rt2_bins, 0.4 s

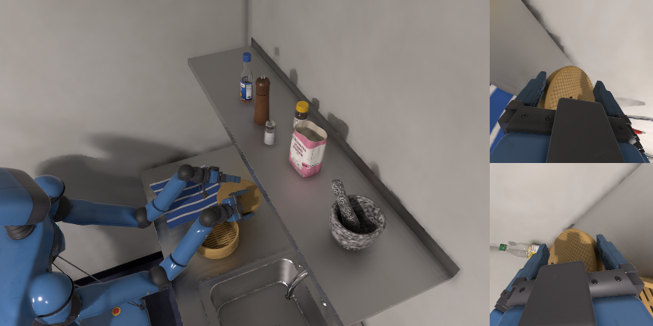R 821 2 158, 86 32 -40, -3 -74 -67, 94. L 808 151 158, 89 -14 -44, 22 -72 66, 94. Camera 447 -878 1401, 26 64 -72, 92 -38 0

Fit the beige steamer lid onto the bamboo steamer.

0 75 94 127 128 128 128 0 75 94 127 128 128 128 0
